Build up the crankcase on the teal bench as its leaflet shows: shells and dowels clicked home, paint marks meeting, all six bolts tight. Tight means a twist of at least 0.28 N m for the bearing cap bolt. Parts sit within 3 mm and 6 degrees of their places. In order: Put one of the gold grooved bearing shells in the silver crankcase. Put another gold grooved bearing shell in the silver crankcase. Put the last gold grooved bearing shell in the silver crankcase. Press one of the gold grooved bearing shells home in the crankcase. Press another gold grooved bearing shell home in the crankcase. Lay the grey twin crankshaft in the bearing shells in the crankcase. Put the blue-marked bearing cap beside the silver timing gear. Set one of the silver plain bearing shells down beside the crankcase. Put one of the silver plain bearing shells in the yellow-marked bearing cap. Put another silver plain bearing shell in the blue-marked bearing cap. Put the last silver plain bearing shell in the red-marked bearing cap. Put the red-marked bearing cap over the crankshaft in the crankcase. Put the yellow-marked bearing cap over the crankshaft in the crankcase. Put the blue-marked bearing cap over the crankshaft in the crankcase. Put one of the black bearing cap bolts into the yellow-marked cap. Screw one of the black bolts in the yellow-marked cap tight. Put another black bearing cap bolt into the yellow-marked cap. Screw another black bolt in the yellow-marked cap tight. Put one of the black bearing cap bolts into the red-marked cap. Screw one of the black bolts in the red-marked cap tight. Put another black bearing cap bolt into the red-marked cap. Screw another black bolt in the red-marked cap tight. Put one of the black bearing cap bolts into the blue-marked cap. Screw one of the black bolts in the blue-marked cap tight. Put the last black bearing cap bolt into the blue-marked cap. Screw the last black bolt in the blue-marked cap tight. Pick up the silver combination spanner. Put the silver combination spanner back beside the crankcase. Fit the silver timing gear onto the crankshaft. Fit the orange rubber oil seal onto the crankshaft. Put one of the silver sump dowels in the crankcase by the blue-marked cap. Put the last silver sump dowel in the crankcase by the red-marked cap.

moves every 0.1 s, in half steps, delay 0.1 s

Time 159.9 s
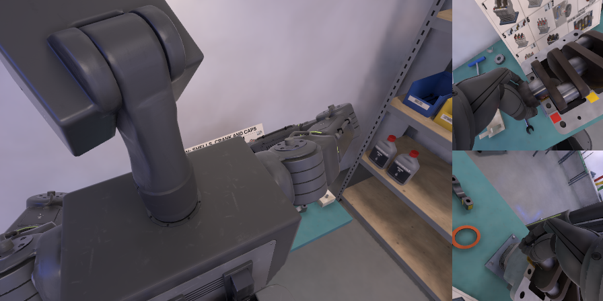C546 R511699376477596512545522413000t513538602i521540604m504544605r492536547l482535543e565607374 L463696350538589475537460416025t508485604i512432606m505462553r491464547l482465543e385626321

R494492494
hold
hold
Ri493483491m499482489
hold
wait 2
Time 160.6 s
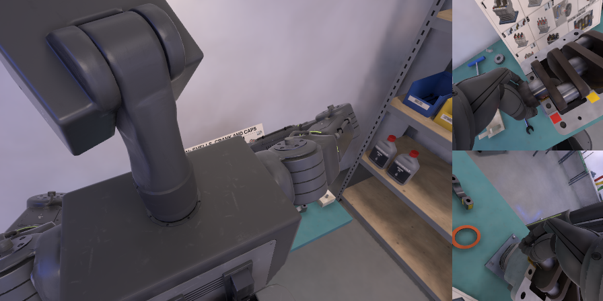C546 R511699376477596512545522413000t513538602i520540604m505544605r492536547l482535543e565607374 L463697350539589475538460416025t508485604i512432606m505462553r491464547l482465543e385626321

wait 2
Ri493482489
hold
R494490492
R494492492 L502490498
R494494492500502500500 L500494498
R494496492 L500496498
R494498492t507522488i493482490m499481488 L500498498
R494498492 L502498498
R496498492 L502498496e506498506
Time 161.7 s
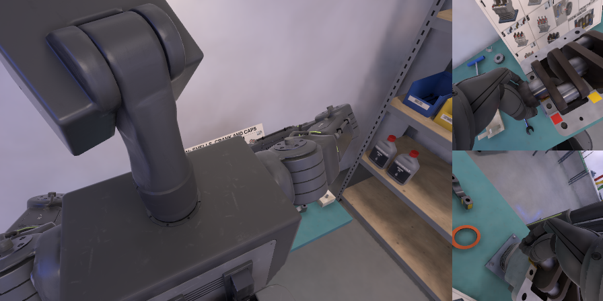C546 R511700376477596512545522413000t512538602i520540604m505543605r492536547l482535543e565608374 L463698350538589475537460416025t508485604i512432606m505462553r491464547l482465543e385627321

R496498492 L502496496
R494498492 L502496498
R494498492 L502498498
R494498492500502500500 L502498498
R494498492 L502498498
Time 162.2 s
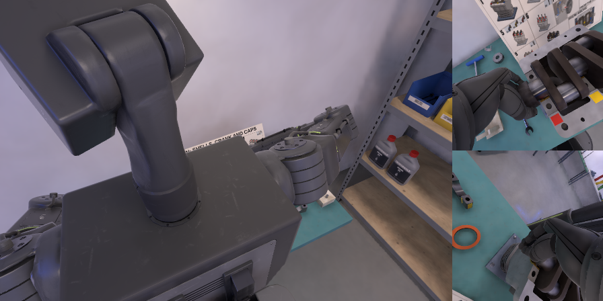C546 R511702376477597512545522413000t513538602i520539605m504543605r492536547l482535543e564609374 L463700350539589475537460416025t508485604i512432606m505462553r491464547l482465543e386627321

R494498494 L502498498
R494498494 L502498498
R494500492 L502498496
R494500492 L502498496
R494498492 L502498498
